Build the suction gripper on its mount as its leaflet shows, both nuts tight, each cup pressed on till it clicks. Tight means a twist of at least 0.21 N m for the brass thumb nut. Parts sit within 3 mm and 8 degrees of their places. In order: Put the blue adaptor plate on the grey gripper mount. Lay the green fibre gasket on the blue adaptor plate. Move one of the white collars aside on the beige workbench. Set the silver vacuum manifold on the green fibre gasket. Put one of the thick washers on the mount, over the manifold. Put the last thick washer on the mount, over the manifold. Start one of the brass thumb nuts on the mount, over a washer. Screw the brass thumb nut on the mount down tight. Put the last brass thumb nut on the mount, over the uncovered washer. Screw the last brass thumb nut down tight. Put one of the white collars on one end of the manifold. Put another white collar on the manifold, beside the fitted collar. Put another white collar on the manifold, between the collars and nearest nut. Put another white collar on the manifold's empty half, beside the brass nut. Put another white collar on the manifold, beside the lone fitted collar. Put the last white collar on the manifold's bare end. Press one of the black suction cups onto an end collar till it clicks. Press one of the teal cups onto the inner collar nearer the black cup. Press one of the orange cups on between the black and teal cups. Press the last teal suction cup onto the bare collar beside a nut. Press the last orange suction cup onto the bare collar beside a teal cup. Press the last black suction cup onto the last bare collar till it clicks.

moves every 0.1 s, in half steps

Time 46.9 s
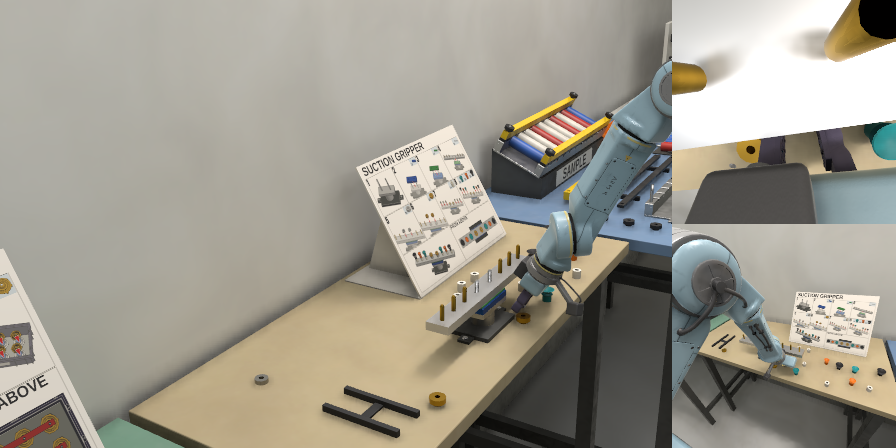C520 R582677604460587529558500581023e641564567

hold
hold
hold
hold
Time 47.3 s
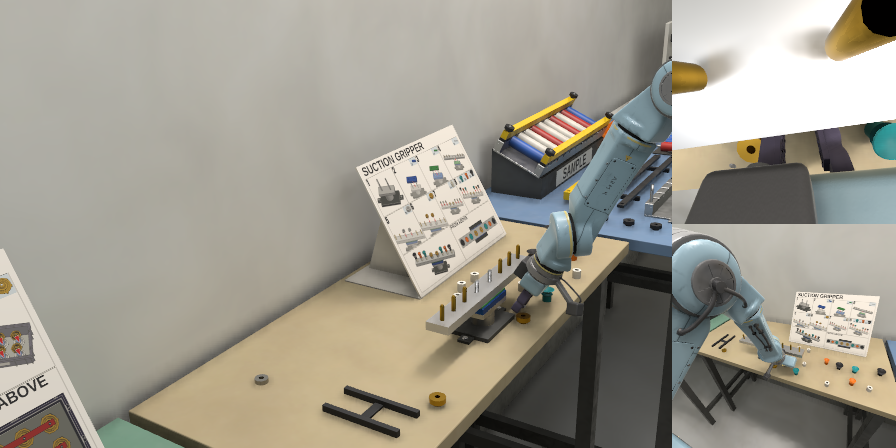C520 R582677604460587529558500581022e641564567

R506484495
R514466488
R520454486
R517448486
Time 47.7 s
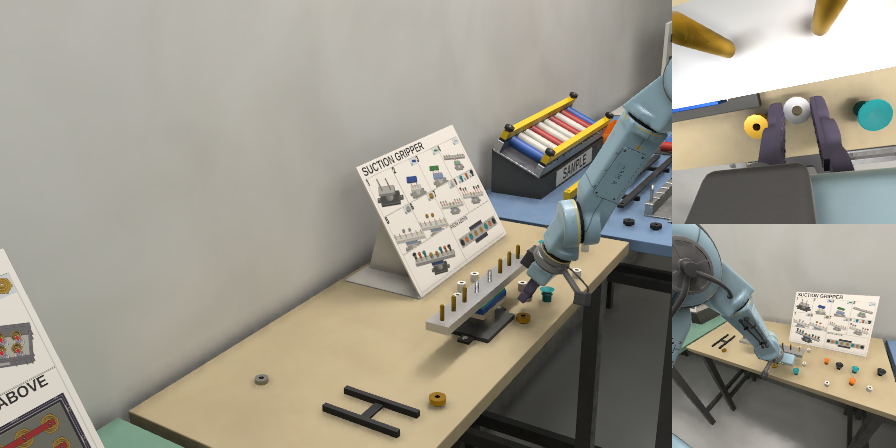C520 R585669602460587529558500581022e643559562

R504434489
R488422492
R468430490
R452442486
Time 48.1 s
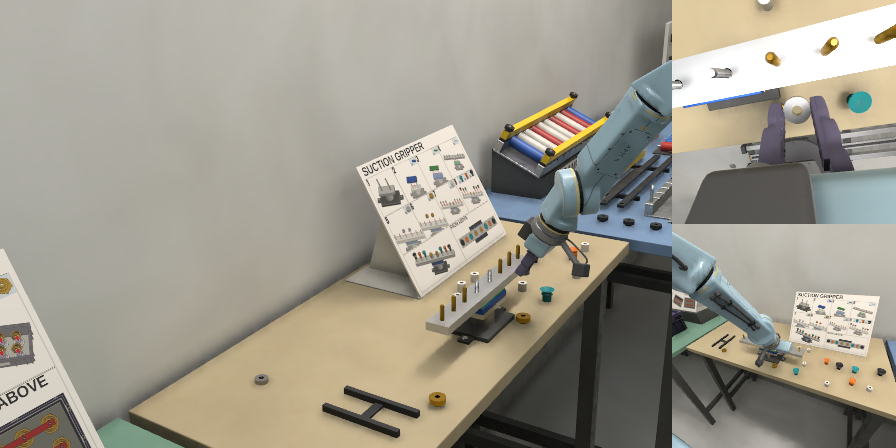C520 R581654599460587529558500581022e641551545

R440452485
R429454481e460500452
R429466481
R452492486
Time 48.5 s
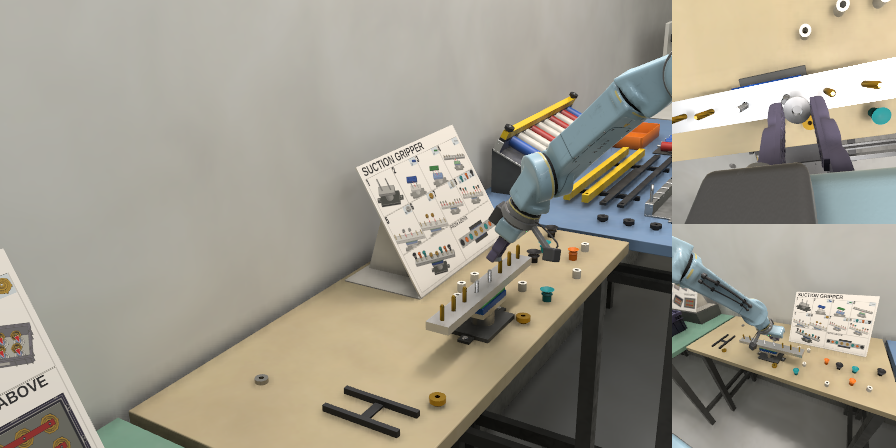C520 R568646596460587529558500581022e632550535

R474510491
R490510498
hold
hold
hold
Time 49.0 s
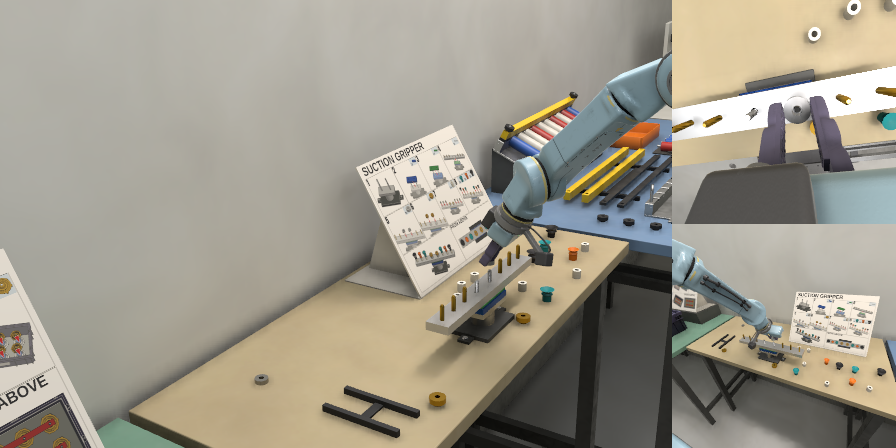C520 R564647595460587529558500581022e629552534

hold
R500502500
R502506499
R502510499
R502510499
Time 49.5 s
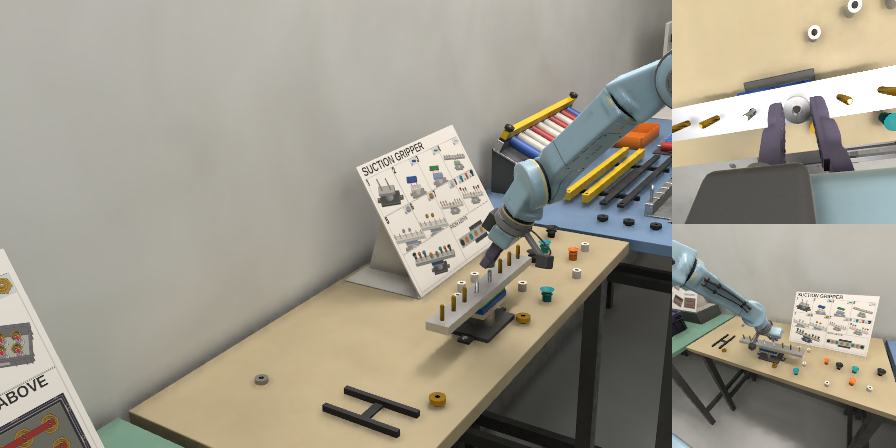C520 R565648595460587529558500581022e629552535

R500510497
R500512497
R502512499
R503512500
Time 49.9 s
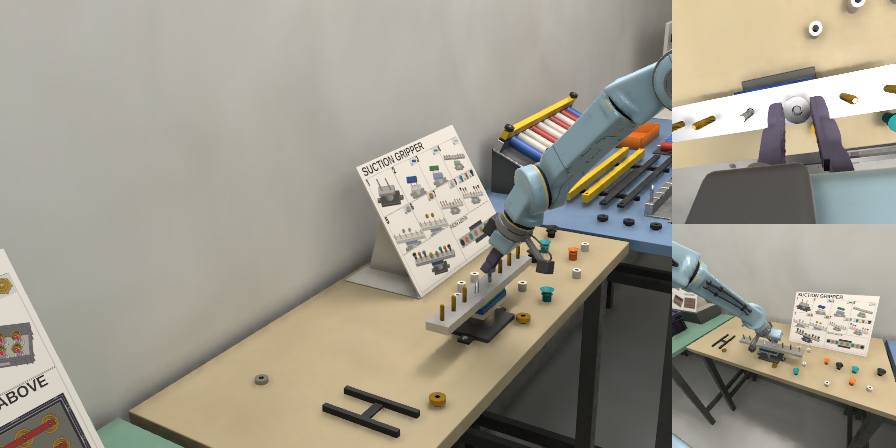C520 R565651594460587529558500581022e628553536

R500512500
R500512500
R499510498
R500510500
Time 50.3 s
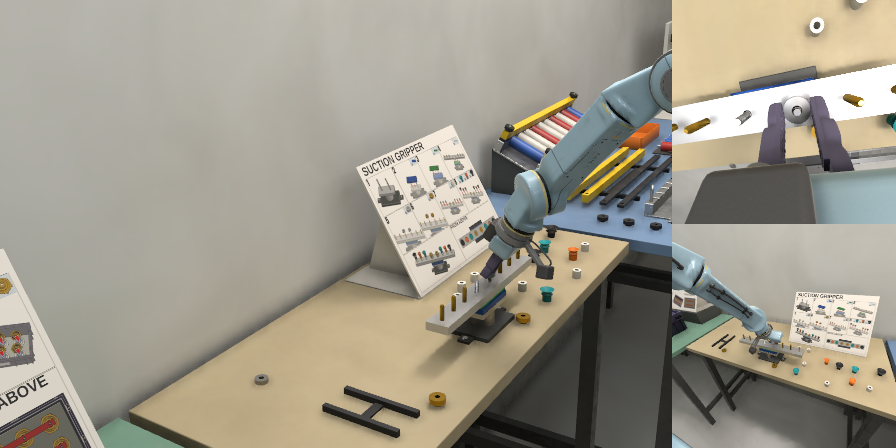C520 R565654594460587529558500581022e628553537

R500512500
R500512500
R500510500
R500510500
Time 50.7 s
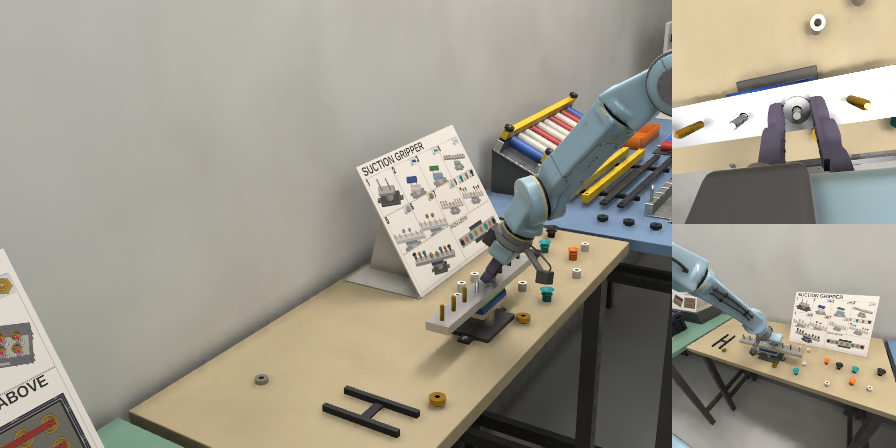C520 R565656594460587529558500581022e627554539

R500510500
hold
hold
R500500500
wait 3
R500500500500500500515
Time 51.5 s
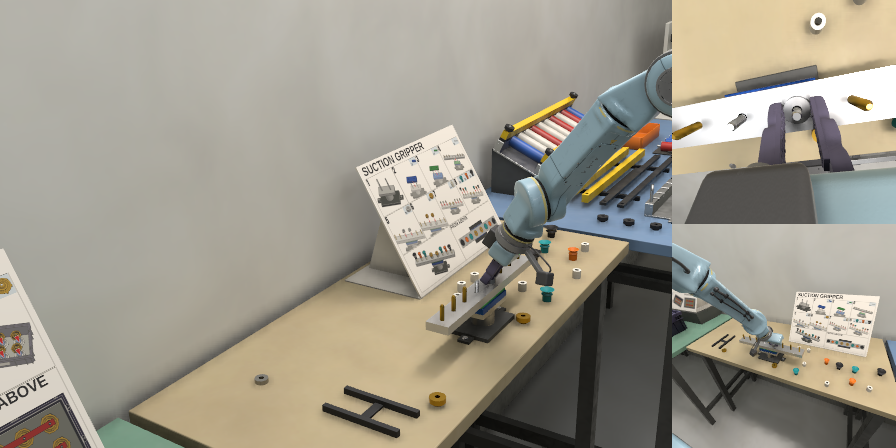C520 R565657594460587529558500581022e627555539

R500500500500500500508
hold
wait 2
R499500498
R499498496
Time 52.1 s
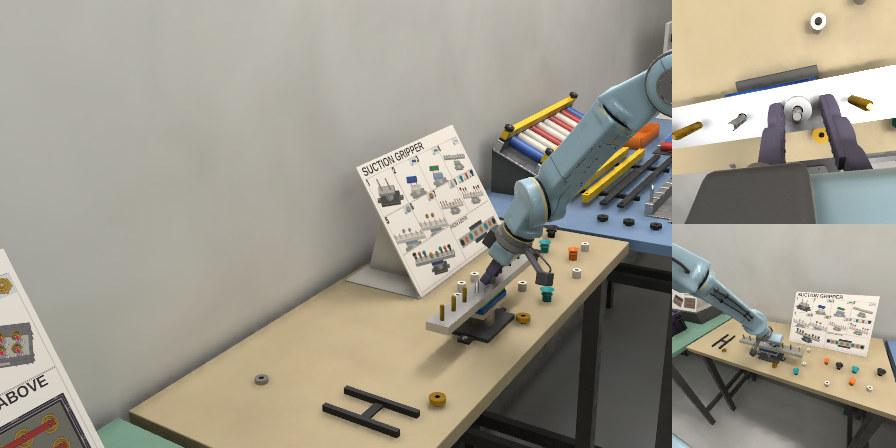C520 R565657594460587529558500581030e627555539

R500484497
R499468498
R489460493497510497500
R477460488494518492503e471500444
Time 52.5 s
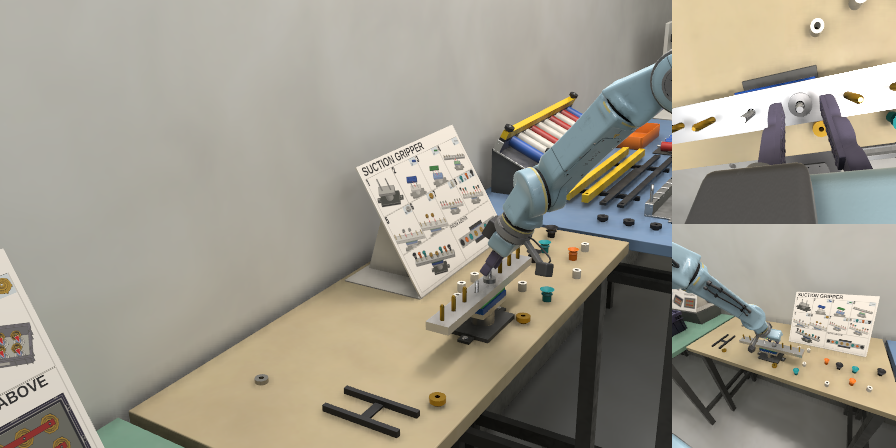C520 R564651593461587529561500579030e627553534

R460474481490528488500e451516445
R451496479484542484500
R437510469480550483500
R428520464475556482500e409568469
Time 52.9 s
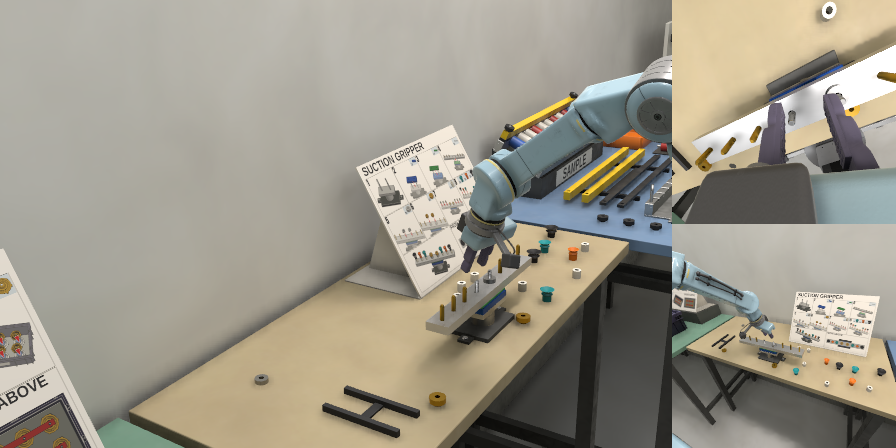C520 R553648588479594527581501559033e612560522

R421524465472562485500
R415524464468562487500
R412522457465564490500
R414520457465564496500
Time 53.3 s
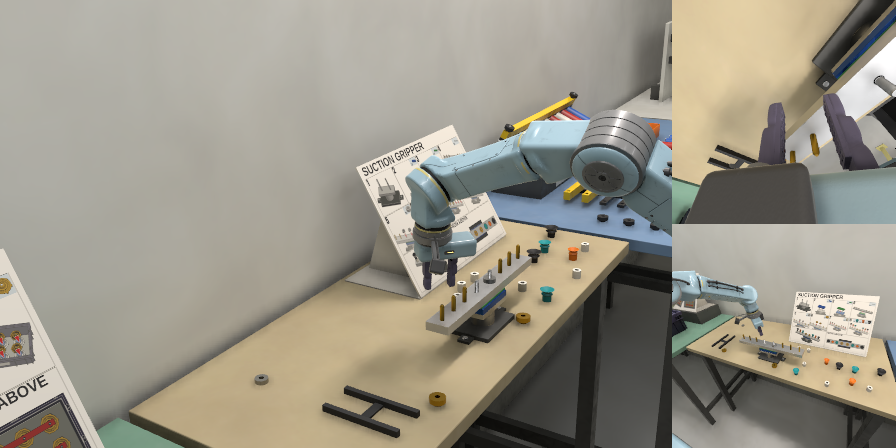C520 R535653580499600510599500514033e594579522

R414522457464564501500
R413520458465564505500
R408520459464564510500
R408520459466564515500
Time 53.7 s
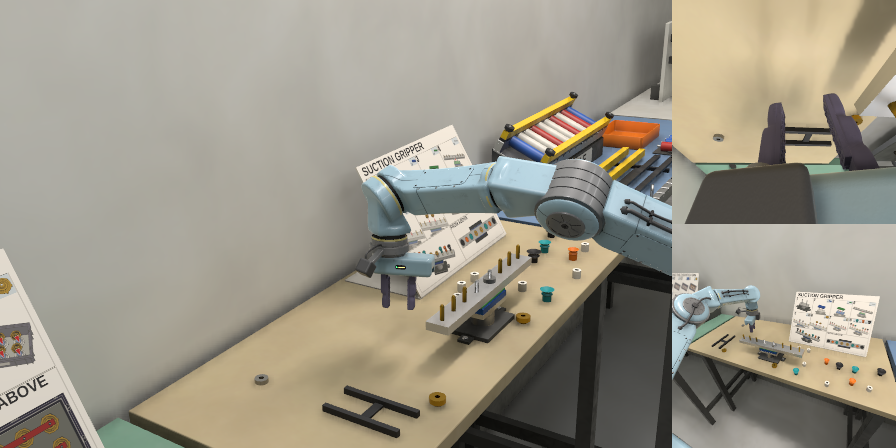C520 R516657570495599485594499466033e585598532

R409518464469564519500
R405516465470564523500
R405516470473562527500
R403514469478564529500
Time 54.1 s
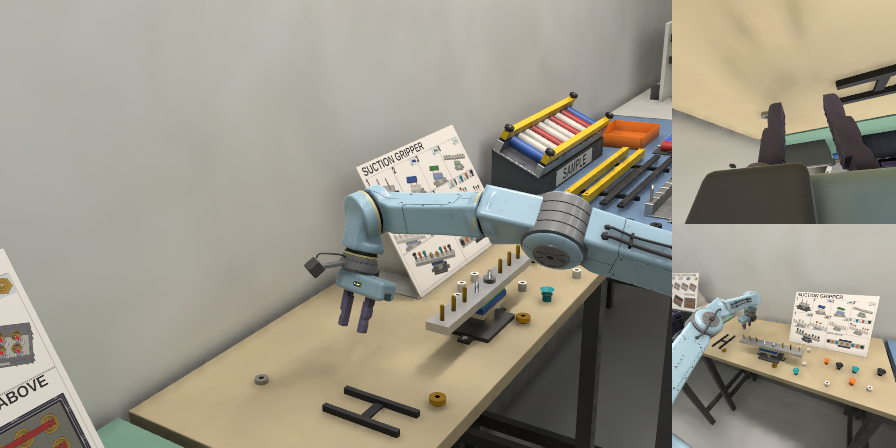C520 R498661563474593473571499430033e582611536

R402514467480566532500
R403512472484566534500
R406510475488564536500
R411510478493560535500
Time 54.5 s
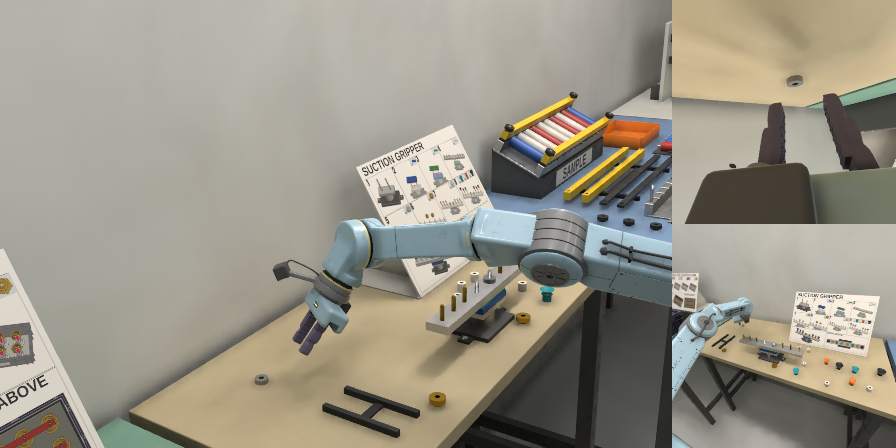C520 R477664555443580481530499405033e579615528

R422512482497556531500
R441508489501542526500
R459502495503528519500
R477498501502516512500
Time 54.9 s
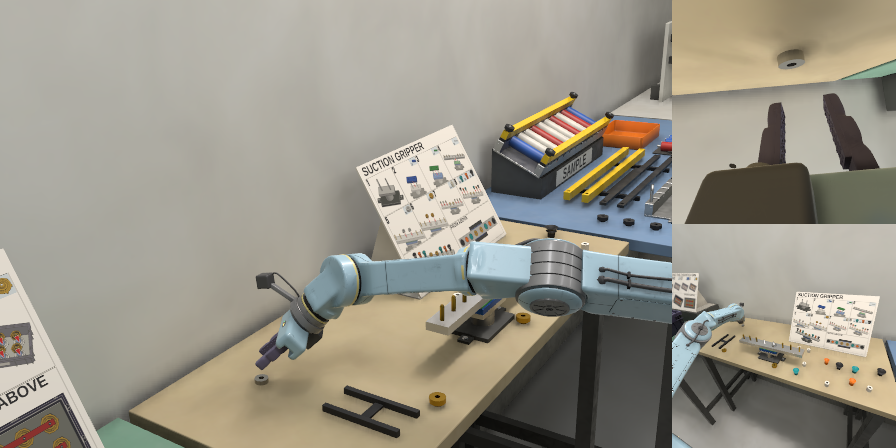C520 R461667551425566505493500400033e576624520

R493498504
hold
hold
hold
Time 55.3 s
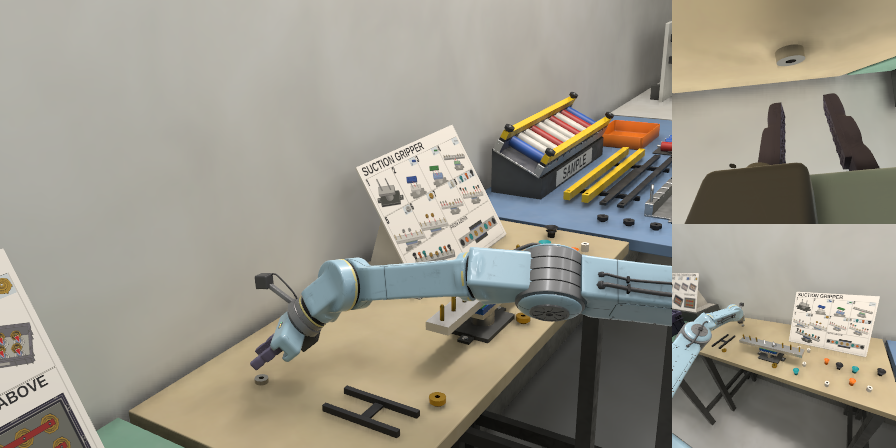C520 R460667551423564507490500400033e576624520

hold
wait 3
R501512504
R501524504
R503530503
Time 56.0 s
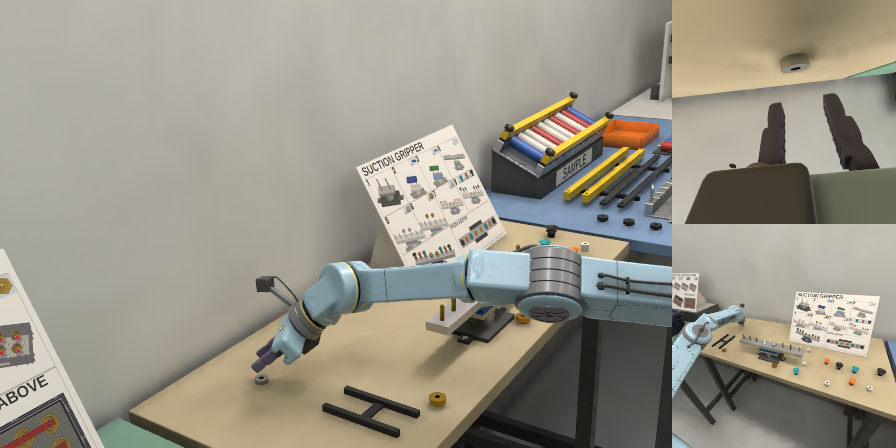C520 R460669552424564507490500400033e575625520

R501528502
R501526502
R500526503500500500493
R500516497
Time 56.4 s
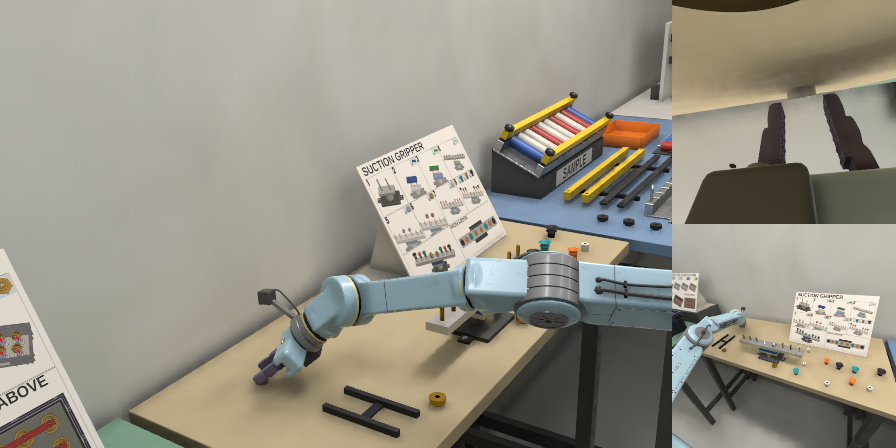C520 R461675552423564507490500400031e575628520

R499506493
hold
hold
R500500500500500500474
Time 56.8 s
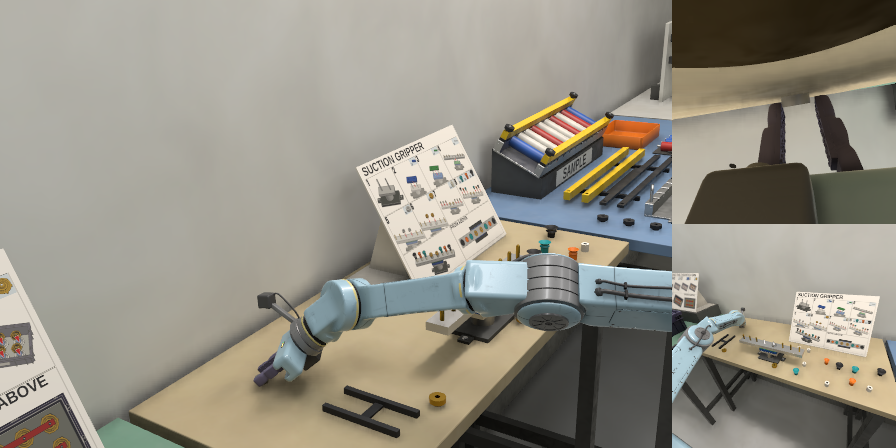C520 R461676551423564507490500400026e575628520

hold
hold
hold
hold
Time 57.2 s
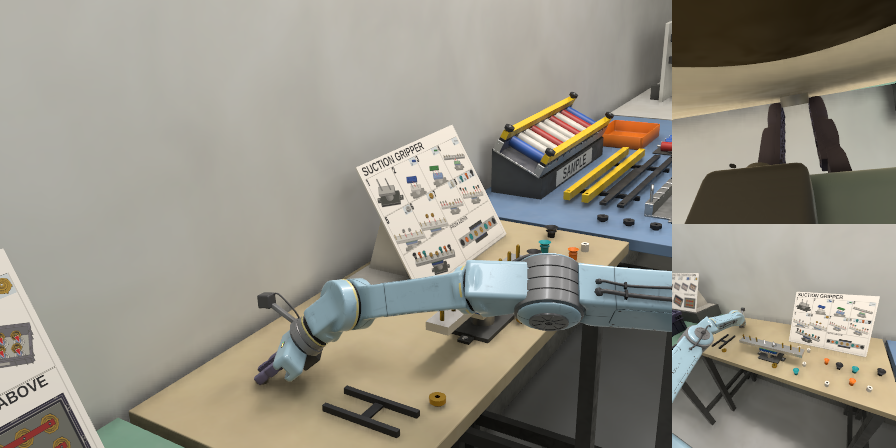C520 R461676551423564507490500400021e575628520

hold
hold
R500484500
R504468502500498500500
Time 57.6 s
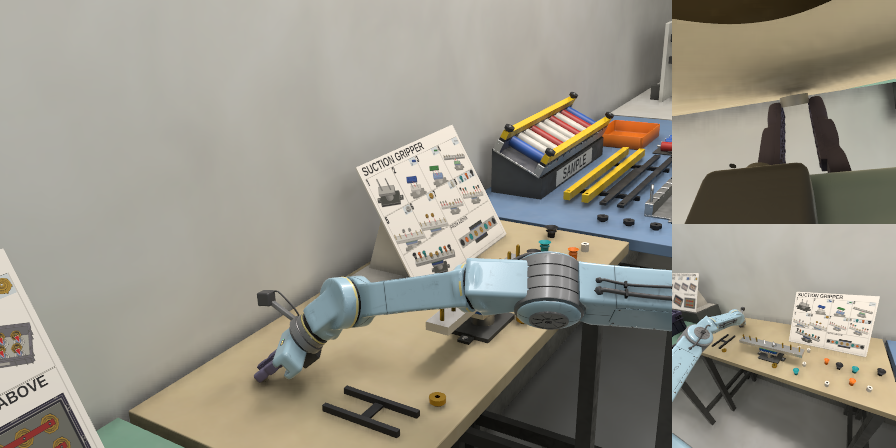C520 R461674551423564507491500400021e575628520

R523462509500490500500
R543464517499482498500e515418503
R558470522499478498500
R568476522500474500500
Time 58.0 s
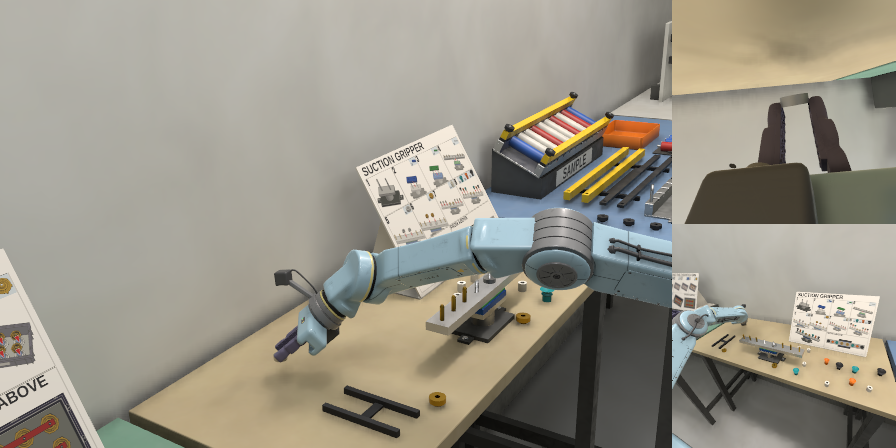C520 R470667555423564497504500400021e578611521

R576478525500470500500
R584476529500468500500
R587474532499466498500
R588474530499464498500
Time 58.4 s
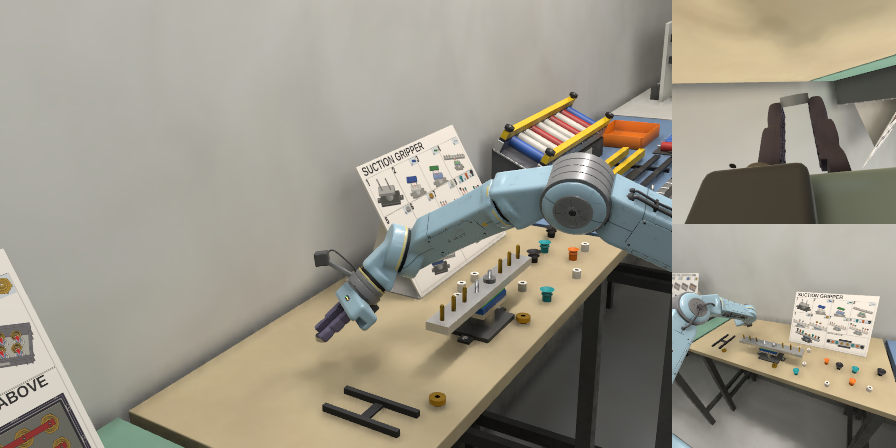C520 R489661561426564478528500404021e587594531

R589476532499462498500
R589478532500464500500
R592476535500464500500
R591476536499464498500
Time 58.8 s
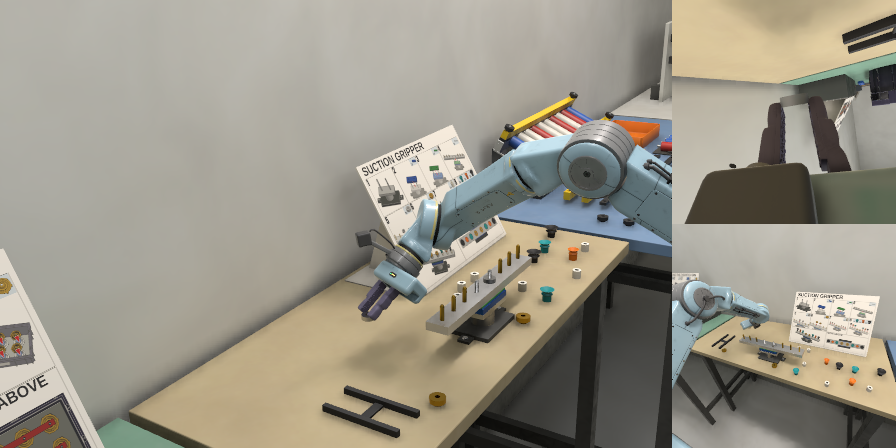C520 R506656566433563462550501414021e597584543

R591478536499464498500
R592476535499464498500
R591474534499464498500
R592474538499464498500
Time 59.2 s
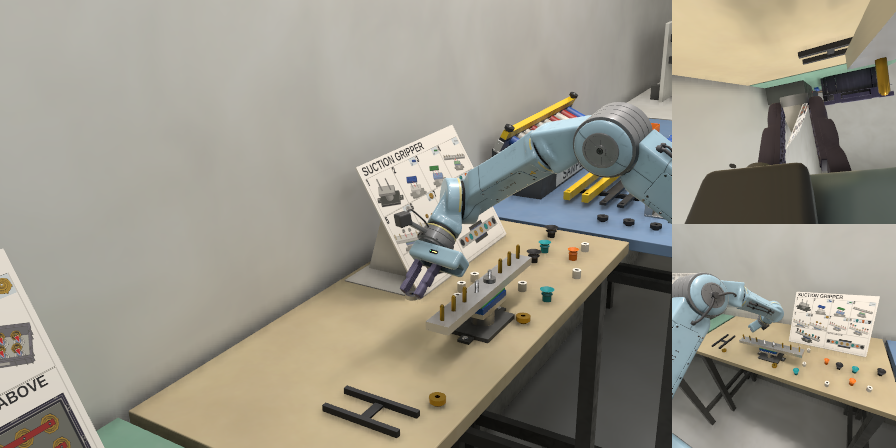C520 R526651574445563445571501430021e606580553

R592476538499462498500
R592478538499464498500
R592478538500464500500
R585478533500468500500
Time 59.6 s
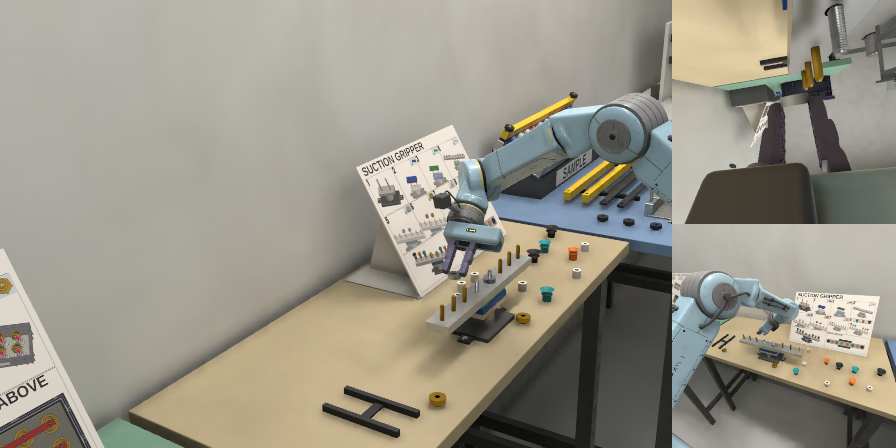C520 R548645582464563431589501454021e615578562

R570486527500472497500
R544506518500482497500
R523518512499490498500
R509514508
